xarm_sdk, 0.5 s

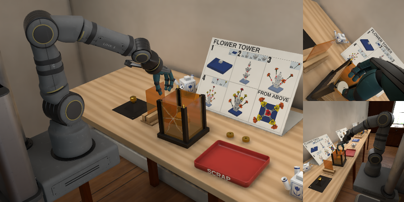R 411 -82 201, 0 1 -100, 99 12 0, 26, tips 13 20 104, 20 58 105, 5 59 105. Base. Camera -400 -1030 793, 55 70 -45, 75 -66 -10
arm.set_servo_cartesian([410.9, -81.8, 200.5, 179.7, -0.5, 96.7])
arm.set_gripper_position(279)
arm.move_thumb(12.5, 19.7, 104.3)
arm.move_index(20.0, 58.4, 105.3)
arm.move_middle(5.2, 59.1, 104.9)
base.move(0.0, 0.0, 0.0)

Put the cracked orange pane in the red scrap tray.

arm.set_servo_cartesian([404.0, -115.4, 195.1, 180.1, -0.3, 97.6])
arm.set_gripper_position(281)
arm.move_thumb(12.2, 20.2, 104.3)
arm.move_index(20.1, 58.5, 105.2)
arm.move_middle(5.3, 59.3, 104.8)
base.move(0.1, 0.1, 0.0)
